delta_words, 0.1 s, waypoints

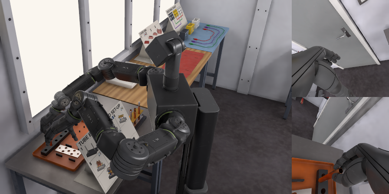R -479 1070 1310, -1 100 0, -83 0 -56, 7, tips 13 28 104, 20 46 105, 5 48 105, -8 36 48, -18 35 43. L -285 774 908, 0 100 0, 99 0 12, 81, tips 13 10 103, 18 -89 104, 3 -90 105, -11 -90 102, -24 -88 86. Base. Camera 2071, 2 53 85, 100 -4 0

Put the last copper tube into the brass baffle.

R right 50 up 15 away 32 ccw 1 close 7t501507498i499496498m500497498r500500500l500500500 L away 1 tipaway 0 B501500500
